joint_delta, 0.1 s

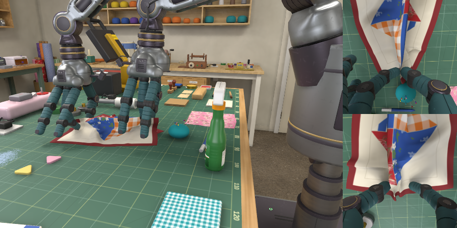R joints 66 48 -12 65 5 50 -73, 280 -971 29, 0 3 -100, 100 -4 0, 48, tips 0 -40 231, 37 164 207, 0 36 234, -37 164 206. L joints -59 102 43 35 -55 71 86, 288 -694 75, -1 -6 -100, -100 4 1, 0, tips 0 17 233, 37 -124 233, 0 -11 235, -37 -124 233. Torso joints 234. Camera 1010 -418 336, -92 -25 -31, -26 97 0

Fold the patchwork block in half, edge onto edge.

R499499500499499503501503t500500501i500500500m500501501r500500501 Lt500474488i500500500m500537480r500500500
